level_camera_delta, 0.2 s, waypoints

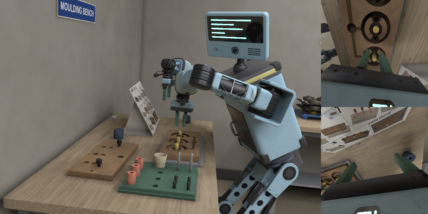R 60 348 2103, 1 100 -1, 25 0 97, 110. L 131 426 1722, -1 100 -1, -95 0 31, 28. Base. Camera 519, 1 19 98, 100 -6 0

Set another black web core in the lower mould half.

R500500499 L501478453500500500500
